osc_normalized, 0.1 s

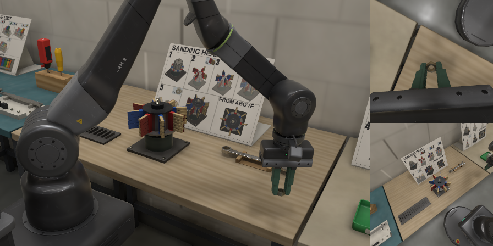R 354 -420 84, 0 0 -100, -49 87 0, 18. Base. Camera -416 -582 603, 79 44 -42, 49 -87 1

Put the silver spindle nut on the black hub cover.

[0.026, 0.078, 0.059, -0.002, -0.002, 0.107, 1.00, 0.000, 0.000, 0.000]
